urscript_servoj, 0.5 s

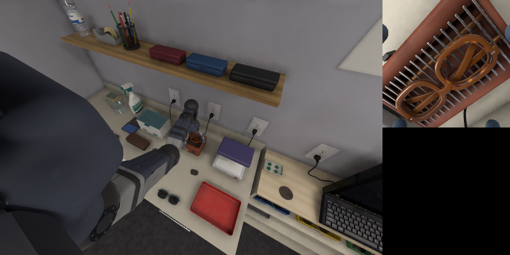R joints -102 36 69 0 -105 8, -99 483 107, 0 0 -100, -7 100 0, 150, tips 0 -86 147, 86 0 147, 0 86 147, -86 0 147. Torso joints 630. Base. Head 122 52. Camera 160 64 813, -33 53 -78, 85 53 0
servoj([-1.7735, 0.6237, 1.2077, 0.0007, -1.8297, 0.1321])
rq_move(0)
set_thumb([0.000, -0.086, 0.147])
set_index([0.086, 0.000, 0.147])
set_middle([0.000, 0.086, 0.147])
set_ring([-0.086, 0.000, 0.147])
set_torso([0.630])
set_base([0.000, 0.000, 0.0000])
set_head([2.1268, 0.9023])

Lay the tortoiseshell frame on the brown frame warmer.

servoj([-1.7734, 0.4798, 1.6222, 0.0037, -1.8903, 0.1290])
set_thumb([0.000, -0.086, 0.146])
set_middle([0.000, 0.086, 0.146])
set_head([2.1245, 0.9024])
